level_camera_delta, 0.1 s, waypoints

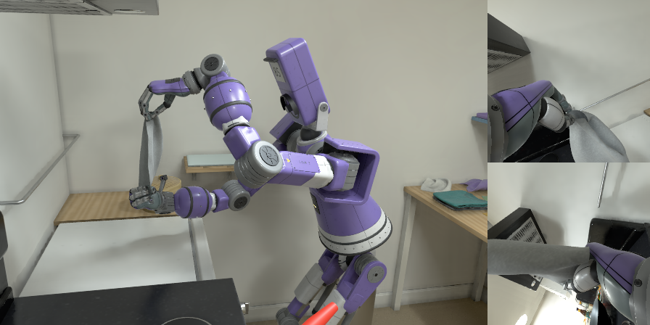R -268 417 1092, 45 -52 -73, -87 -8 -48, 0, tips 12 41 125, 17 51 125, 4 48 125, -12 47 122. L -255 205 1112, -45 89 11, 88 42 22, 0, tips 15 -45 122, 20 -57 125, 4 -55 124, -12 -52 122. Base. Camera 724, 1 29 96, 100 -2 0

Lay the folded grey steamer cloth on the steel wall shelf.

R488500504502505506500t505524490i502486494m501493497r500500500 L500503501498503504500t502485493i499513495m500503498r500499500 B500500500
